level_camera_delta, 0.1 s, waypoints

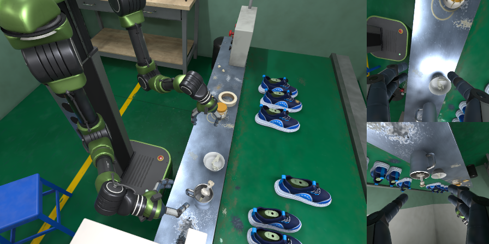R -32 743 288, 65 57 51, -62 0 79, 79, tips 0 -49 145, 12 48 147, -12 48 146. L 94 768 643, 0 100 0, 98 0 -20, 79, tips 0 48 146, 12 -48 147, -12 -48 147. Camera 1680, -1 77 64, 100 1 0

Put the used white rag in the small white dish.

done
